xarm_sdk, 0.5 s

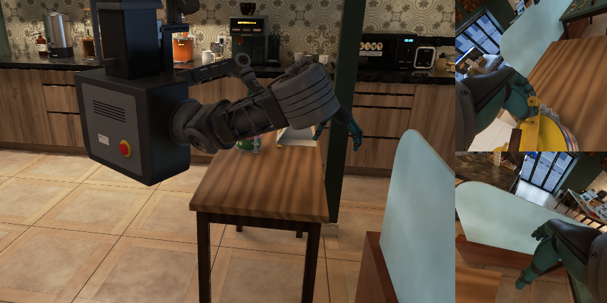R 363 -446 1054, 14 5 -99, 26 -96 -1, 96, tips 15 -12 123, 21 106 124, 4 106 125, -13 107 122. L 670 64 975, -1 0 -100, 3 100 0, 21, tips 16 -29 124, 23 -65 125, 6 -65 125, -10 -43 56. Base. Camera -628 -878 1438, 70 60 -38, 65 -76 0
right.set_servo_cartesian([362.6, -445.6, 1053.8, -179.3, -8.2, 15.1])
right.set_gripper_position(850)
right.move_thumb(15.0, -11.9, 123.1)
right.move_index(21.1, 105.6, 124.2)
right.move_middle(4.0, 106.2, 125.3)
right.move_ring(-12.5, 106.7, 121.6)
left.set_servo_cartesian([669.8, 64.4, 974.8, -179.7, -0.4, 178.6])
left.set_gripper_position(186)
left.move_thumb(15.7, -29.0, 123.6)
left.move_index(23.2, -64.9, 124.7)
left.move_middle(6.3, -65.0, 124.6)
left.move_ring(-10.0, -42.9, 56.0)
base.move(0.0, 0.0, 0.0)

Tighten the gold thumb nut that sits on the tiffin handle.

right.set_servo_cartesian([362.2, -445.3, 1053.6, -179.2, -8.2, 15.1])
left.set_servo_cartesian([669.5, 65.9, 979.7, -180.0, -0.4, 182.1])
left.set_gripper_position(53)
left.move_thumb(14.7, -32.0, 123.6)
left.move_index(23.2, -63.8, 124.7)
left.move_middle(6.3, -64.0, 124.6)
left.move_ring(-9.9, -42.1, 56.4)
base.move(0.0, -0.1, 0.0)
